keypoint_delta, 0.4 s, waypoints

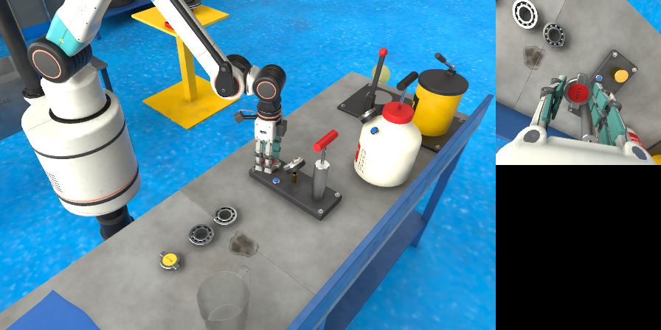R 47 741 830, 0 100 -1, 38 1 92, 54. Camera 939, -1 68 74, 100 2 0

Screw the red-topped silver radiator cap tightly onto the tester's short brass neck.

R525528587496500515506499488
